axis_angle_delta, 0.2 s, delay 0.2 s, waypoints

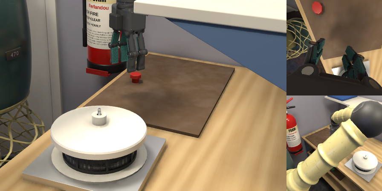R 583 38 885, 0 -1 -100, 93 -38 0, 64. Camera 1094 -802 1242, -43 80 -42, 87 49 4

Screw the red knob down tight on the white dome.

position: -3.2 9.3 -1.7; rotation: 0.02 0.00 1.00 24.1
